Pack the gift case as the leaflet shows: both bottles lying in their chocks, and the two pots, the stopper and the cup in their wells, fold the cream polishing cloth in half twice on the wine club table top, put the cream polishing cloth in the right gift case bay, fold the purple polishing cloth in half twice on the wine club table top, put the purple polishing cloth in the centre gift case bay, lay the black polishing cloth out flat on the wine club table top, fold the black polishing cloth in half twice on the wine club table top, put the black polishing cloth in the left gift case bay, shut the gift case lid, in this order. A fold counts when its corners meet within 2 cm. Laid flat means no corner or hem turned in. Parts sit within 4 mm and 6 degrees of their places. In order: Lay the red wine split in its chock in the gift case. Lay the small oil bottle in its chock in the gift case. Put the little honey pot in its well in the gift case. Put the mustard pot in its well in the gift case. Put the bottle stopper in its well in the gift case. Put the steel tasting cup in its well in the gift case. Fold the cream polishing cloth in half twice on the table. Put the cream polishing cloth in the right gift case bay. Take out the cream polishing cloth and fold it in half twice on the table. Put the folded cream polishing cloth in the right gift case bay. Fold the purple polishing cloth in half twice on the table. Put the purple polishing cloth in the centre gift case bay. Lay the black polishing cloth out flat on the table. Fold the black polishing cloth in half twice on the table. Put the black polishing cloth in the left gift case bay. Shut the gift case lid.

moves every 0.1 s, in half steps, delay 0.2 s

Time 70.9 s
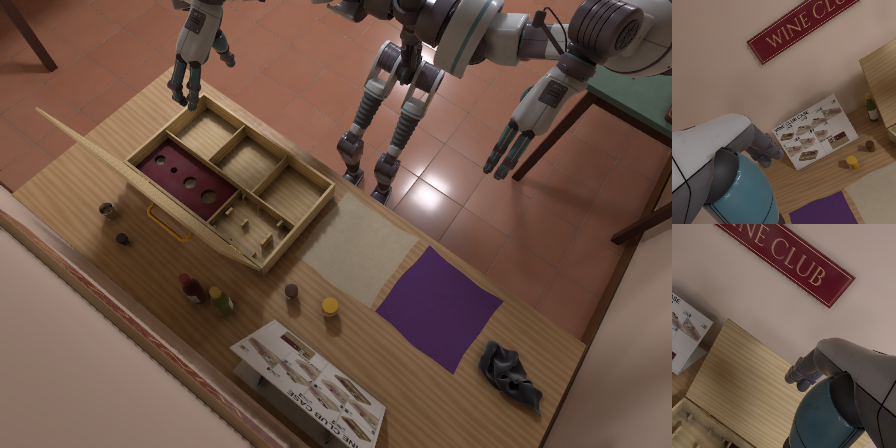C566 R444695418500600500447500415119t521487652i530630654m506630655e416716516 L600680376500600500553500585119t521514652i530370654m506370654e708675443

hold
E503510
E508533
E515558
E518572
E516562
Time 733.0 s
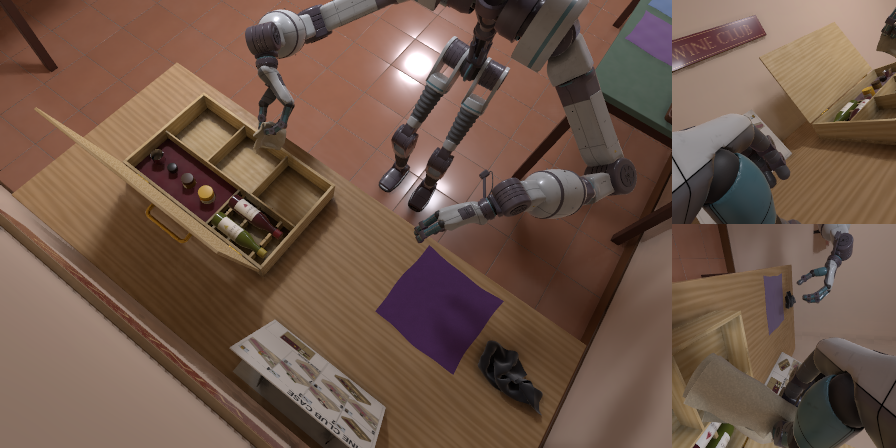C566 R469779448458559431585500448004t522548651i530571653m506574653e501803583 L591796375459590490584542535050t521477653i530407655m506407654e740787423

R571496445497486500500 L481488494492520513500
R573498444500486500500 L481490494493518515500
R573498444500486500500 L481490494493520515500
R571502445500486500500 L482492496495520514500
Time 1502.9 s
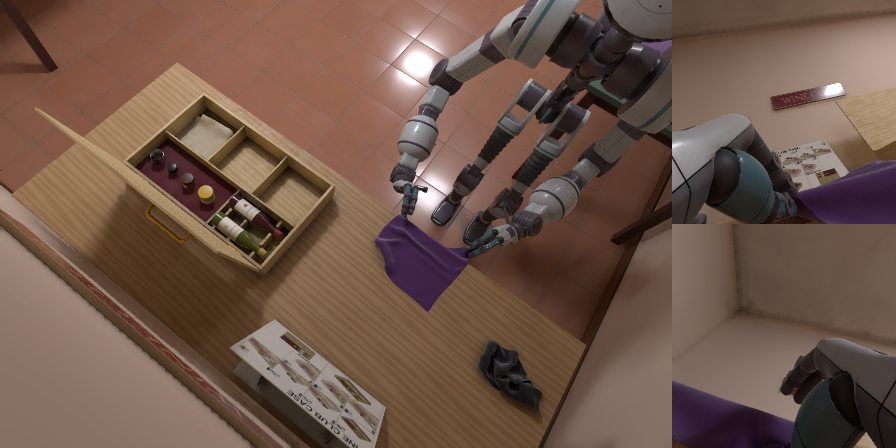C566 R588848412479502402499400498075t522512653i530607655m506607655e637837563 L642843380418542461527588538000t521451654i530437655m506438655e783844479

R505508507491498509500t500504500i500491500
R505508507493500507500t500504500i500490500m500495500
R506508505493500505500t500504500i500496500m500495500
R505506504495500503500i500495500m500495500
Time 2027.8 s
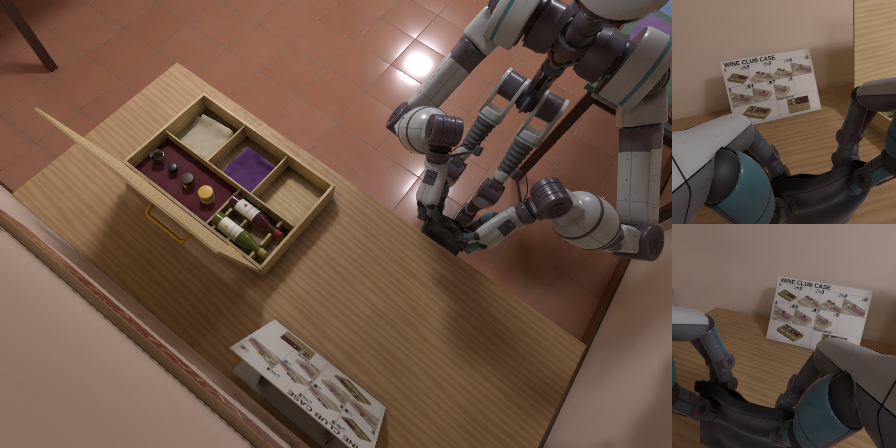C566 R595785384534591475441500420000t521545655i530565656m505565656e588823493 L614785370466590526560500580000t522452652i530432653m506431653e751792372

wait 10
B500499500
B500496500
B500493500
B500489500
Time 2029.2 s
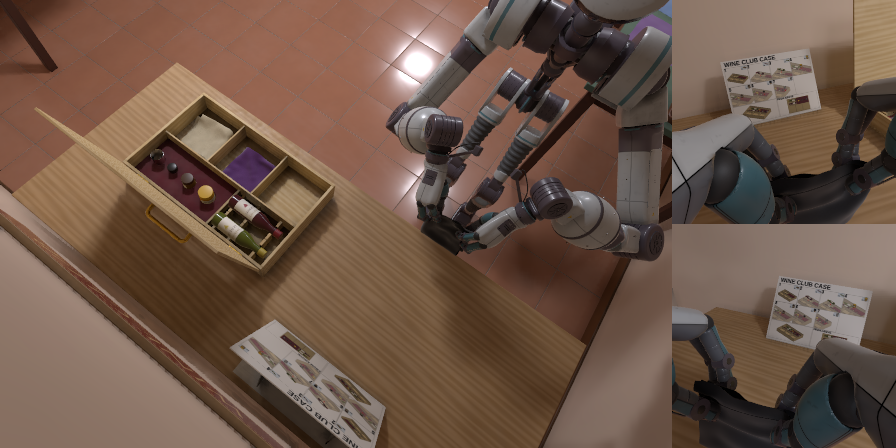C566 R595785384534591475441500420000t521545655i530565656m505565656e588823494 L614785370466590526560500580000t522452652i530432653m506431653e751792372

B500486500
B500483500
B501480500
B501478500
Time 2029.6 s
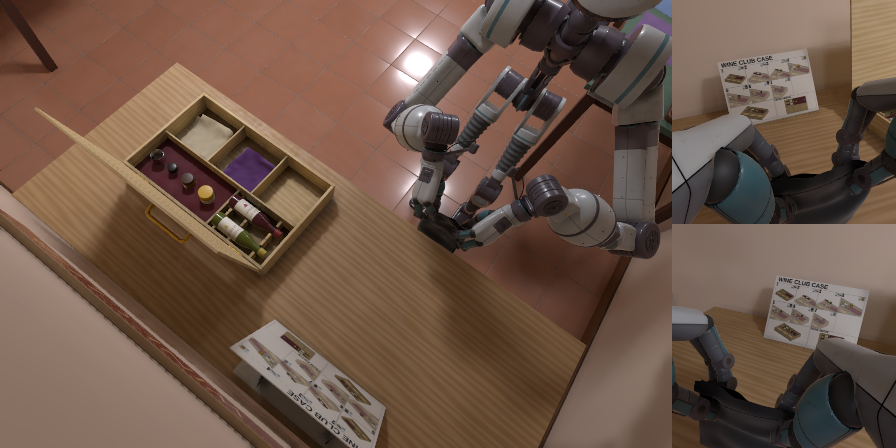C566 R591785386534591475441500420000t521545655i530565656m505565656e584823496 L611785372465590526560500580000t522452652i530432653m506431653e748792375

B500475500
B500472500
B500470500
B501468500
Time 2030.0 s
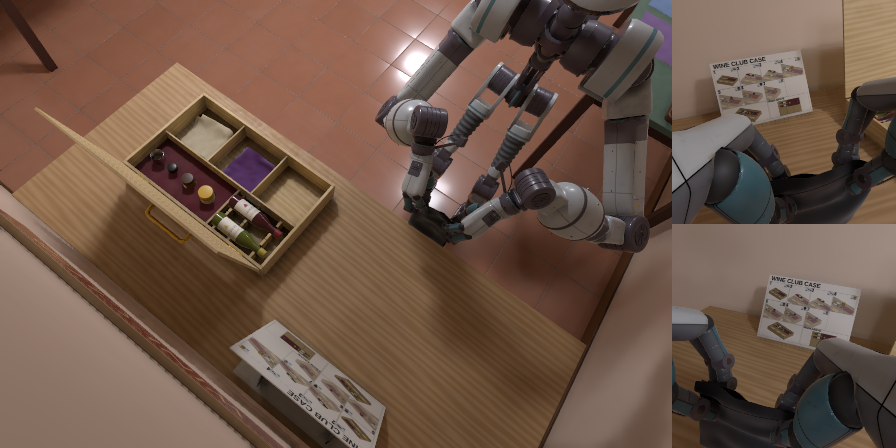C566 R584785391534591475441500420000t521545655i530565656m505565656e577823501 L604785377466590526560500580000t522452652i530432653m506431653e740792380

B501466500
B501464500
B500462500
B500461500
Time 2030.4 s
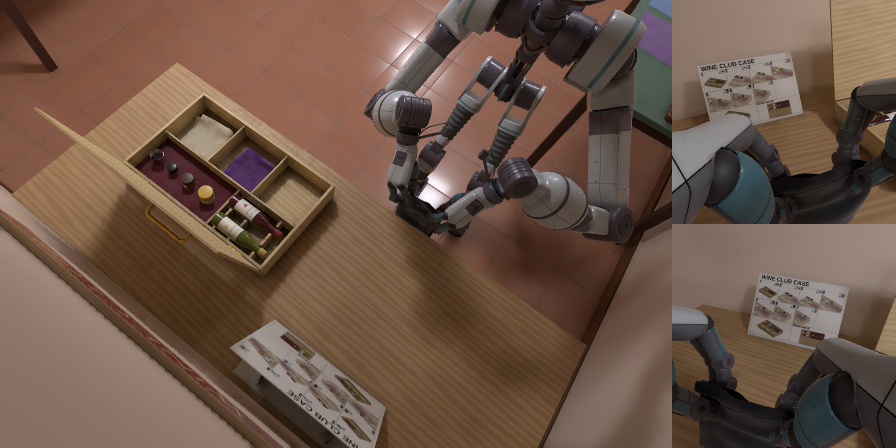C566 R573785398534591475441500420000t521545655i530565656m505565656e566823508 L593785385466590525560500580000t522452652i530432653m506431653e729792387

B501460500
B501459500
B501458500
B500458501
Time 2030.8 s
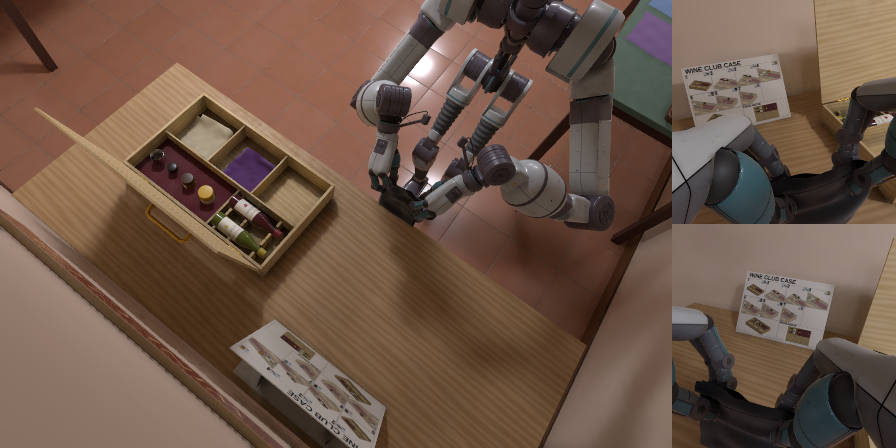C566 R560785408534591475441500420000t521545655i530565656m505565656e553823517 L580785394466590525560500580000t522452652i530432653m506431653e716792396

B501458501
B501459500
B501459500
B500460500
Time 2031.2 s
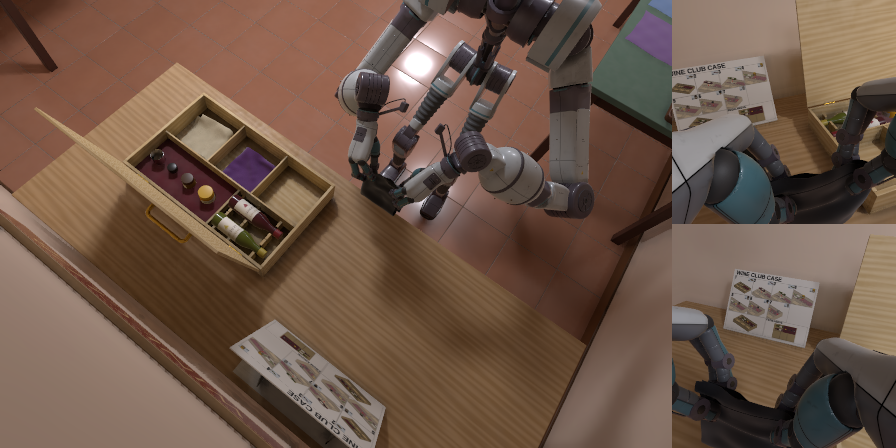C566 R546785417534591475441500419000t521545655i530565656m505565656e539823527 L566785404466590525559500580000t522452652i530432653m506431653e702792406

B500460500
B500461500
B501463500
B501465500
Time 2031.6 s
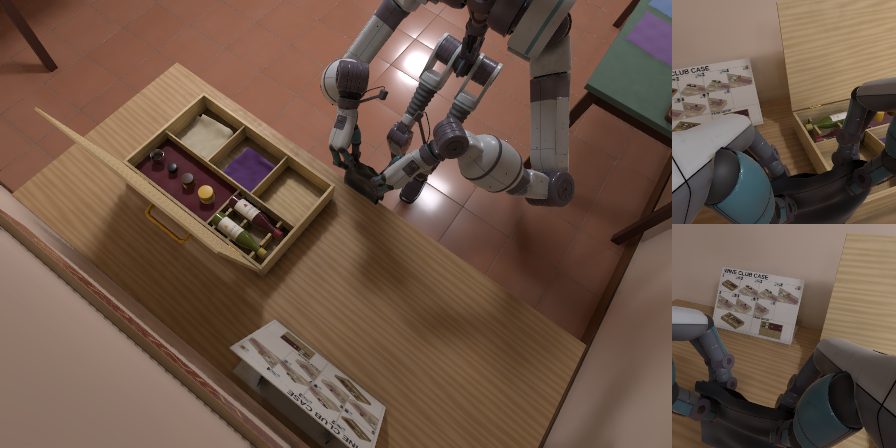C566 R532785427534591475441500419000t521545655i530565656m505565656e525823536 L552785413466590525560500580000t522452652i530432653m506431653e689792415

B501467500
B500468500
B500470500
B500473500
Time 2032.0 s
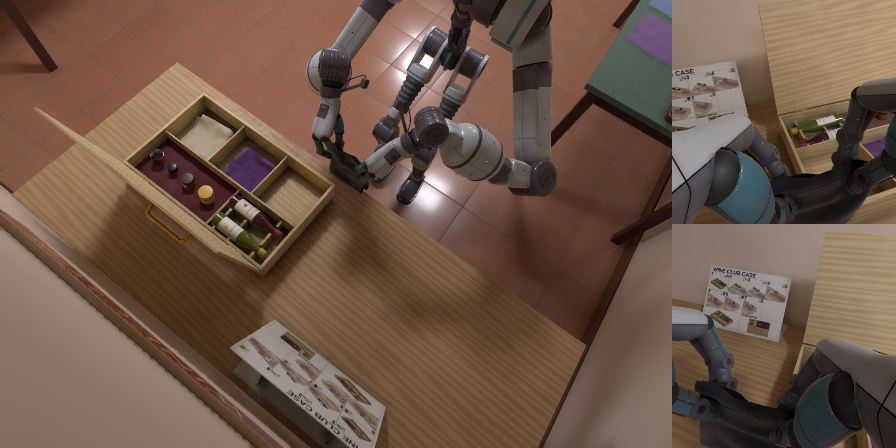C566 R520785435534591475441500419000t521545655i530565656m505565656e513823545 L540785421466590525559500580000t522452652i530432653m506431653e676792424

B501476500
B501479500
B500482500
B500484500
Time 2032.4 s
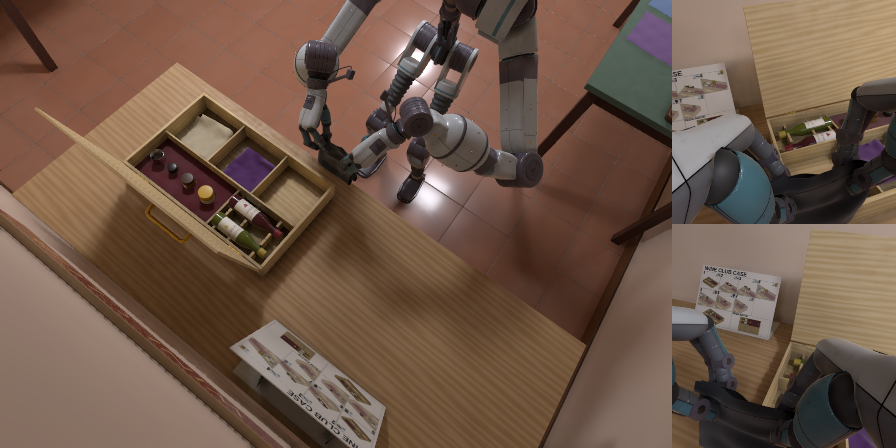C566 R511785442534591475441500419000t521545655i530565656m505565656e504823551 L530785428466590525560500580000t522452652i530432653m506431653e667792430

B500487500
B500490500
B500494500
hold
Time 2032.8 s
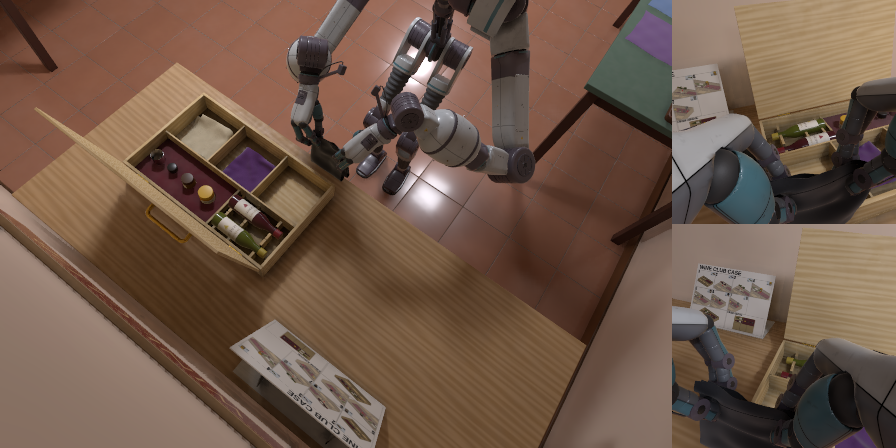C566 R505785445534591475441500419000t521545655i530565656m505565656e498823555 L525785432466590525559500580000t522452652i530432653m506431653e661792434

hold
hold
hold
hold
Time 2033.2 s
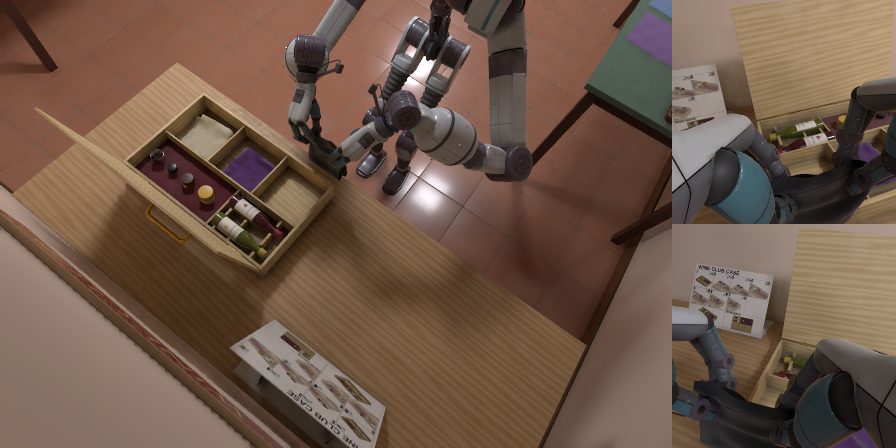C566 R504785446534591475441500419000t521545655i530565656m505565656e497823556 L524785433466590525559500580000t522452652i530432653m506431653e660792435

hold
hold
hold
R494500499 L494500499
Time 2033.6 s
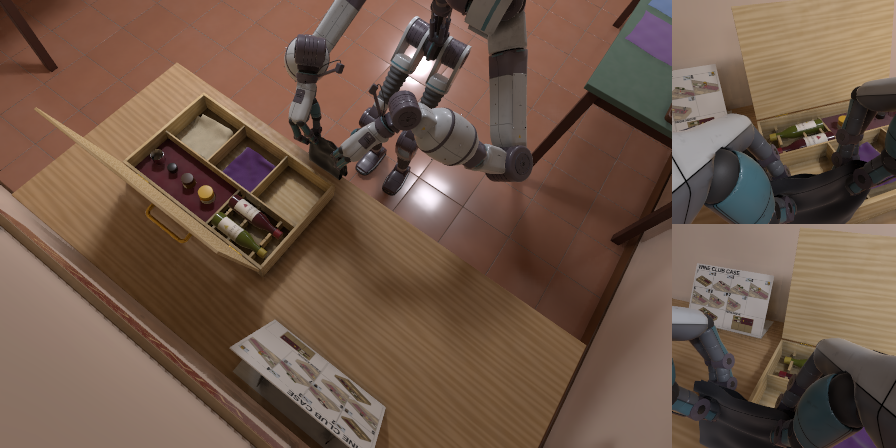C566 R504785446534591475441500419000t521545655i530565656m505565656e497823556 L524785433466590525559500580000t522452652i530432653m506431653e660792435

R486500498 L486500498
R479500498500498500500 L478500496499502498500
R474500498 L475500496
R473500497501498502500 L472498495499502498500
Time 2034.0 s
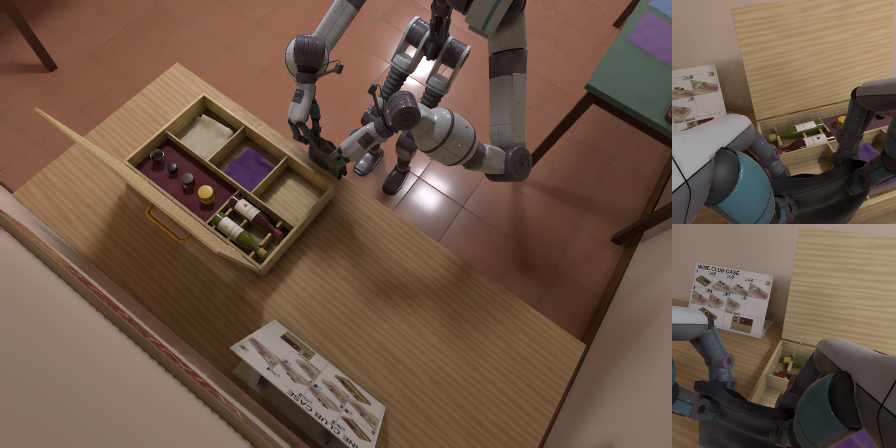C566 R503785446534591475441500419000t521545655i530565656m505565656e496823556 L523785432466590526560500580000t522452652i530432653m506431653e659792435

R475500496501498502500 L475498496499502498500
R475500496501498502500 L474498494
R474502498501498502500 L474500494497502500500
R476502497 L475500496497504500500
